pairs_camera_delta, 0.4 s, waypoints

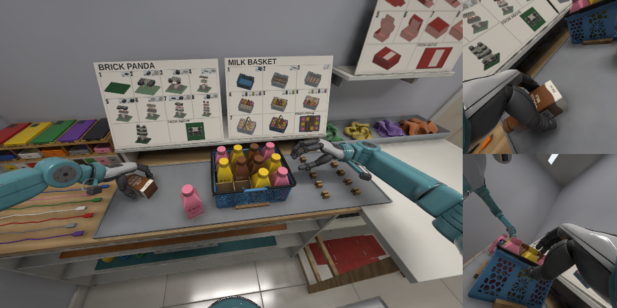R 228 24 520, -83 46 31, -56 -69 -47, 44, tips 15 17 124, 21 76 126, 4 76 125. L -328 117 563, 21 73 65, -34 68 -65, 68, tips 15 -5 124, 21 -88 125, 4 -88 126. Camera 513, 0 -72 -69

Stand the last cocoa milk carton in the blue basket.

R: position x=+0 y=+0 z=+0 grip=-1 thumb thumb_x=+0 thumb_y=+0 thumb_z=+0 index index_x=+0 index_y=+0 index_z=+0 middle middle_x=+0 middle_y=+0 middle_z=+0 | L: position x=-16 y=-5 z=+5 rotation rx=-5.3 ry=+7.0 rz=-6.2 grip=+1 thumb thumb_x=+0 thumb_y=+1 thumb_z=+0 middle middle_x=+0 middle_y=-1 middle_z=+0
